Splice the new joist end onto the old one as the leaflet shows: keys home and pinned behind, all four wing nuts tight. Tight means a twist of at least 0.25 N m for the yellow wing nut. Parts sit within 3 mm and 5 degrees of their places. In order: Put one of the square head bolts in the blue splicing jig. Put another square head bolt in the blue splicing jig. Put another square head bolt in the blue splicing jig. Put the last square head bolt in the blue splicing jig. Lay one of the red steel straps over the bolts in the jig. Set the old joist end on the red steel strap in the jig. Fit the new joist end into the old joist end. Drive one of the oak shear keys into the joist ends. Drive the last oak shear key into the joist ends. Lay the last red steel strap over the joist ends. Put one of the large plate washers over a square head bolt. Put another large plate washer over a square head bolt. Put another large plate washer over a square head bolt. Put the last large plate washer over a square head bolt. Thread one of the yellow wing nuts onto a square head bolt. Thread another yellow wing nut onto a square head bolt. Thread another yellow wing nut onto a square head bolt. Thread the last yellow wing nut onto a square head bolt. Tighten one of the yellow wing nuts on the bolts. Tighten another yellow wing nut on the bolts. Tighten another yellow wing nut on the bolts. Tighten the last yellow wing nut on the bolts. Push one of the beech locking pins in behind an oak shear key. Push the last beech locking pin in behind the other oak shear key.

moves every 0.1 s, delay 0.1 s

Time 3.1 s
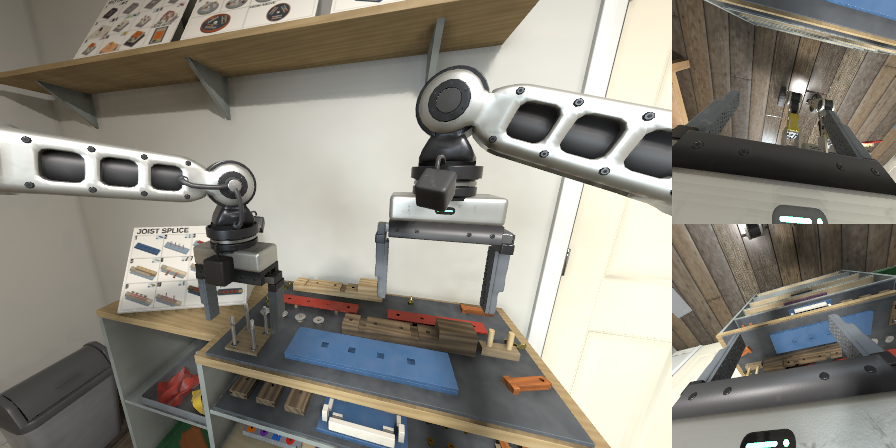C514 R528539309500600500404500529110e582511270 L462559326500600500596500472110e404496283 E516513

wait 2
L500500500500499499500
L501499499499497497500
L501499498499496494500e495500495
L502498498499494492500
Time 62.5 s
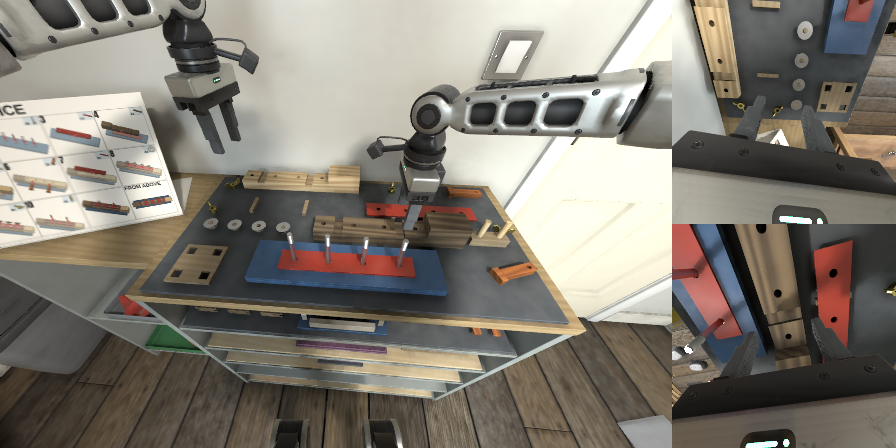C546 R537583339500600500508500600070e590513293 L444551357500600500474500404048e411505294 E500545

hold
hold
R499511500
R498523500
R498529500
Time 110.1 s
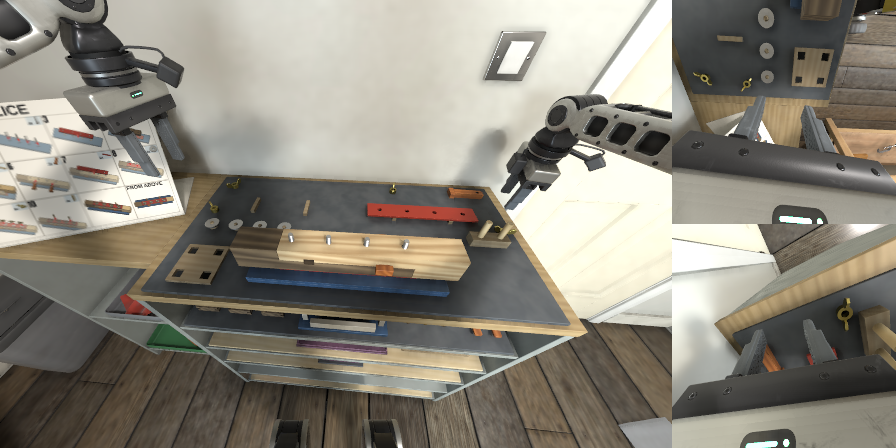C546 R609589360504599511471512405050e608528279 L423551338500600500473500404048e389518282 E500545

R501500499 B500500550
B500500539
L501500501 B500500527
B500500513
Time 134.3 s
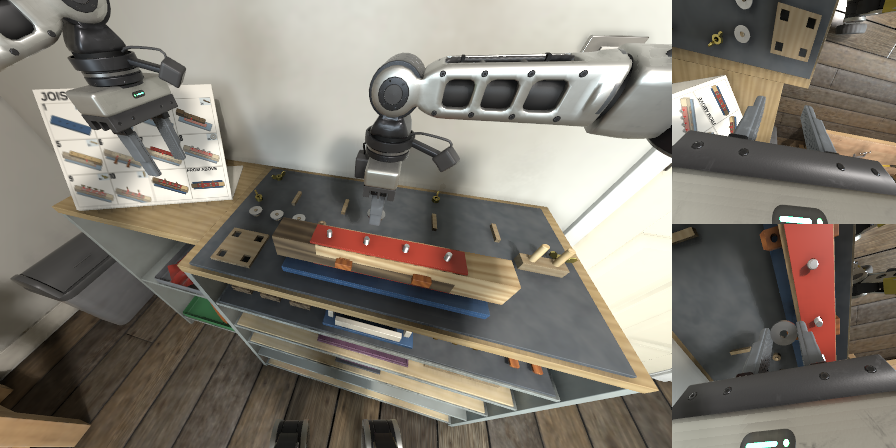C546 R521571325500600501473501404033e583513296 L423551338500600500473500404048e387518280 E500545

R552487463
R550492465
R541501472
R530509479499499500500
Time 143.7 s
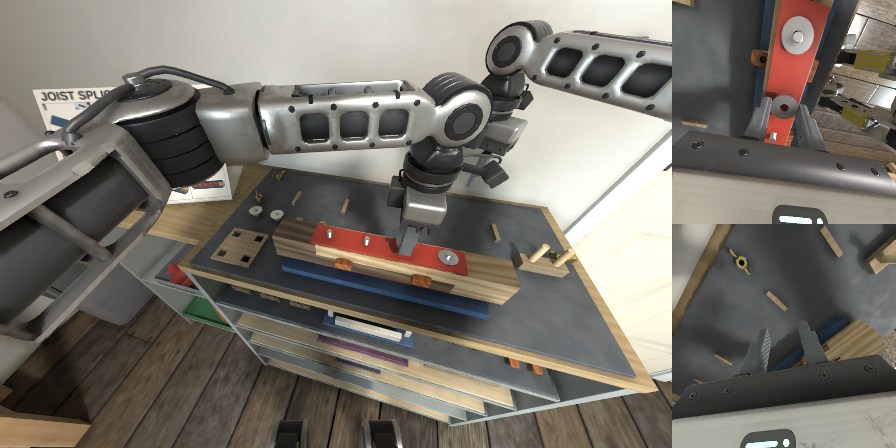C546 R564566347500600500566500425038e601516286 L529574311500600500473500404033e457522303 E500545

L503505502
L503507501
L501507501
L500508501
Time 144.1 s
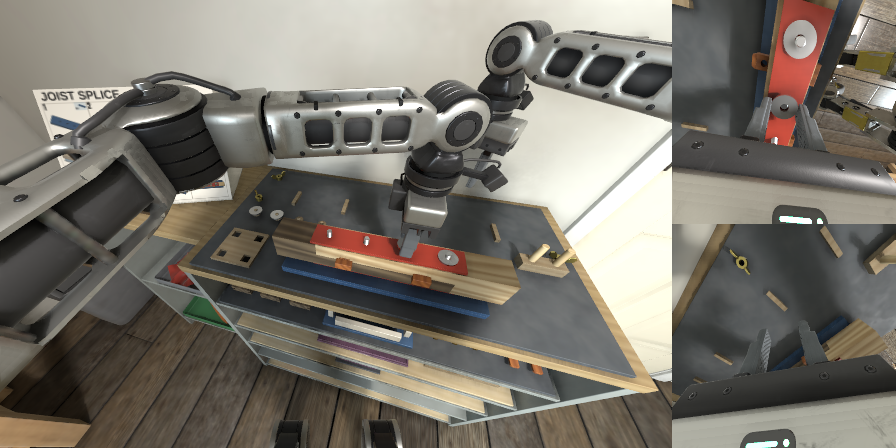C546 R564566347500600500566500425038e601516286 L530576311500600500473500404033e458523303 E500545

L500508500
L500505500
hold
L500500500
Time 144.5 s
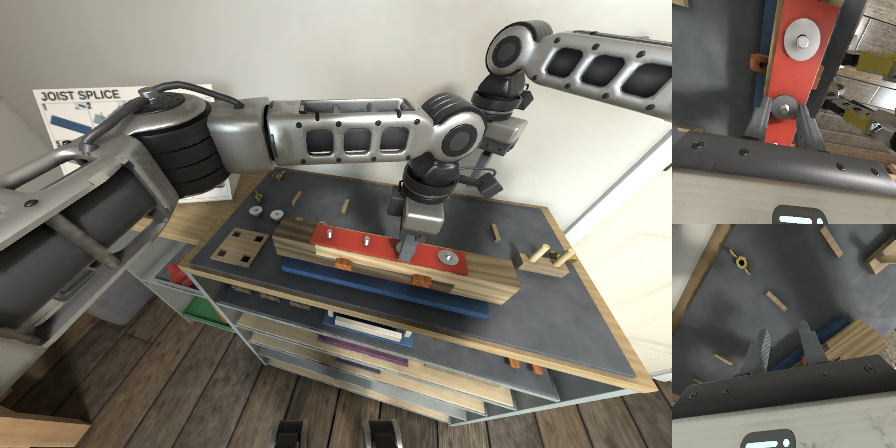C546 R564566347500600500566500425038e601516286 L530579312500600500473500404033e458525303 E500545

hold
L500500500500500500514
L500500500500500500513
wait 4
L499489501
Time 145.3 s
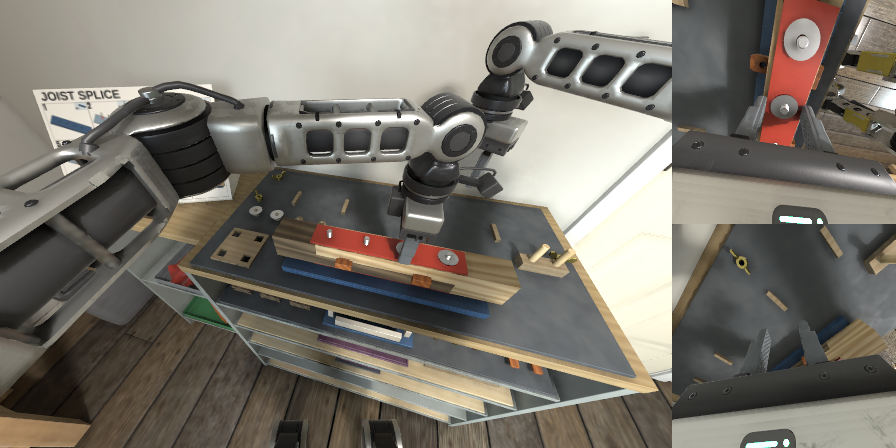C546 R564566347500600500566500425038e601516286 L530579312500600500473500404046e458525303 E500545

L496477503
L481473512
L465478521e468486503
L454490529
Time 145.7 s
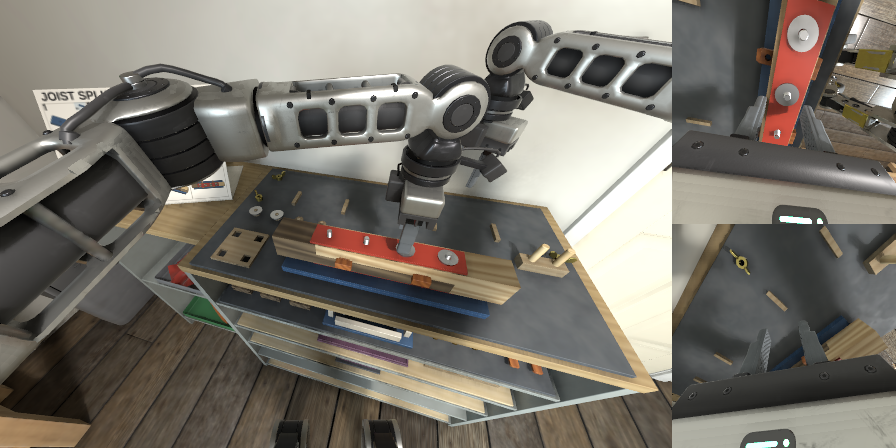C545 R564566347500600500566500425038e601516286 L526571314500600500473500404046e455521303 E500545

L449503532
L447510533
L448511533
L449511534
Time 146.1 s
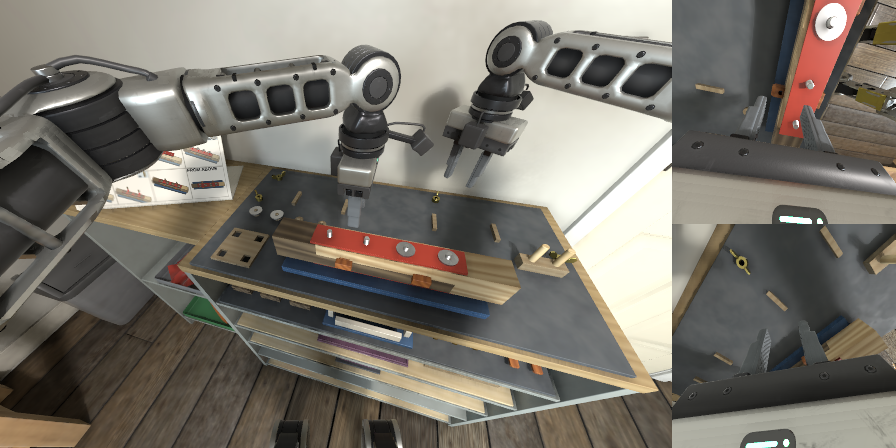C546 R564566347500600500566500425038e601516286 L505571327500600500473500404046e437521304 E500545

L449510535e470505495
L448510534e471503493
L448511533e476504494
R500500500 L448511531e479506494
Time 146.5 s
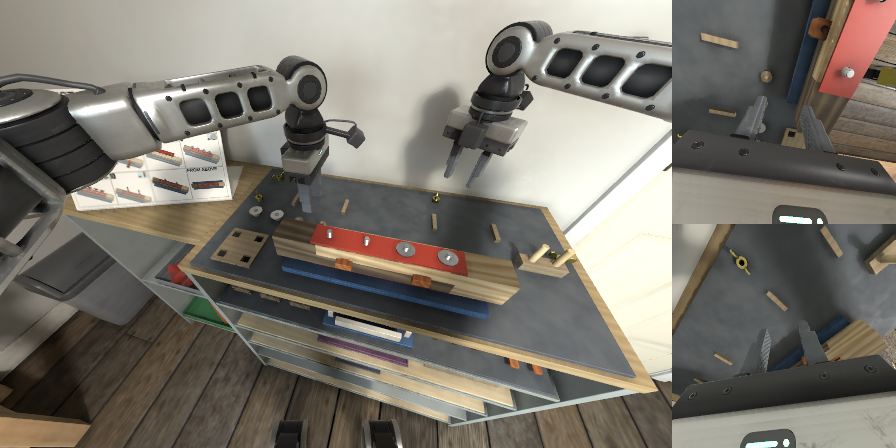C545 R564566347500600500566500425038e601516286 L483575342500600500473500404046e423524302 E500545

L450513529e482507494
L460522524e488512496
L472529518e495512499
L486529510
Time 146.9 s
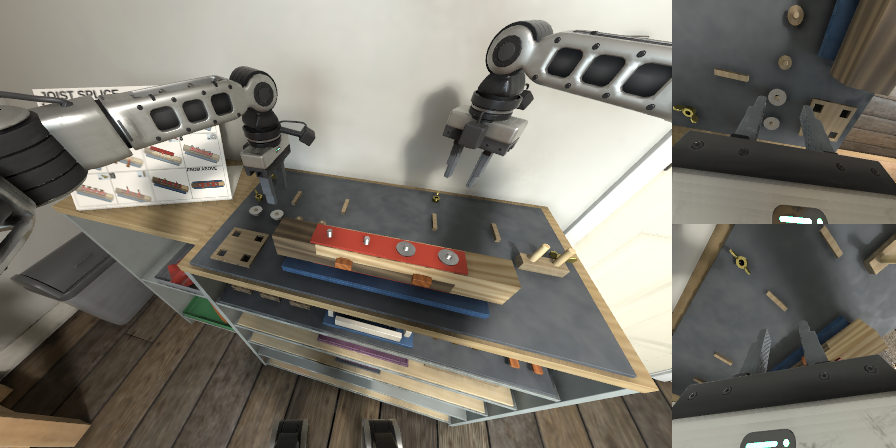C546 R564566347500600500566500425038e601516286 L463582355500600500473500404046e416527300 E500545

L496524503
L500513500
R500500500 L501505499
hold
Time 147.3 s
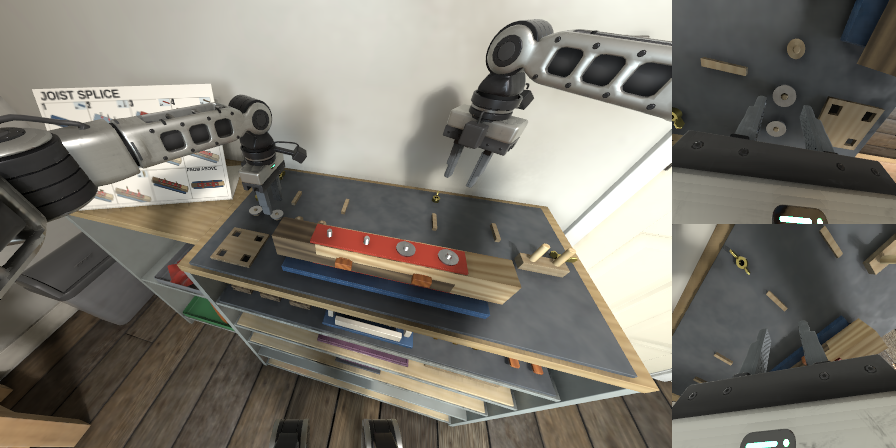C546 R564565347500600500566500425038e601516286 L459591357500600500473500404046e416531300 E500545

hold
hold
L501508500
L503515500
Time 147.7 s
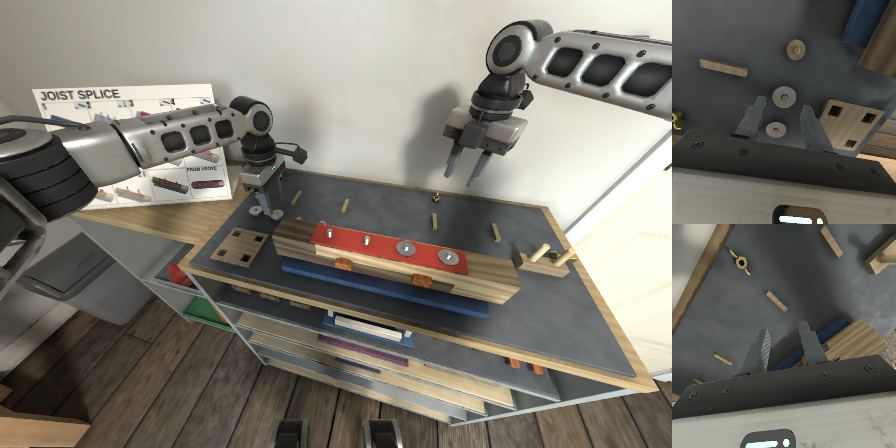C546 R564565347500600500566500425038e601516286 L459592357500600500473500404046e416532300 E500545

L502518499
L500515499
L499509500
hold
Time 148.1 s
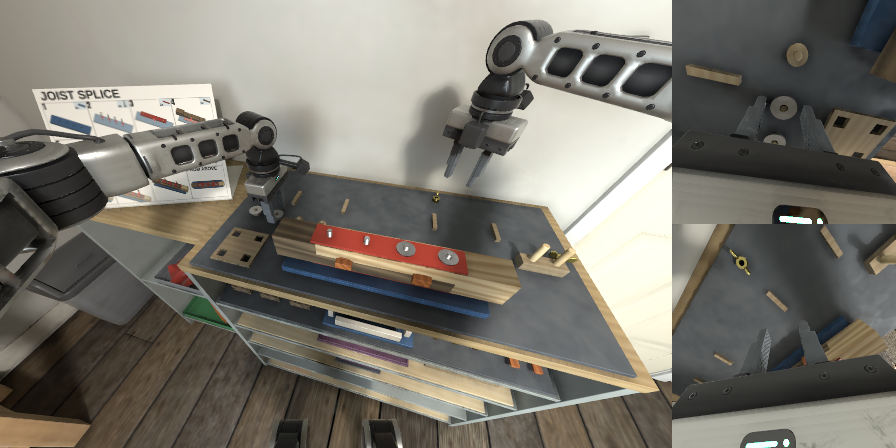C546 R564565347500600500566500425038e601516286 L460599357500600500473500404046e416535300 E500545

hold
L500500500500500500460
L500500500500500500460
L500500500500500500460
